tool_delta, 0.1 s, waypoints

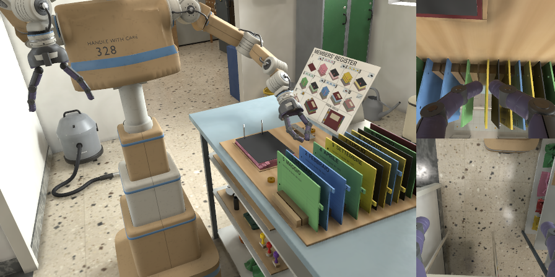R -420 286 851, 0 100 0, 94 0 34, 126, tips 0 -74 146, 0 74 147. L 276 576 1059, 24 65 -72, 93 7 37, 6, tips 0 12 146, 0 -11 147. Base. Camera 679, -5 46 89, 99 10 0

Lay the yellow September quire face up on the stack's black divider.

R500500500500500500500 L510506513500499509499t500499499i500501500 B500500500
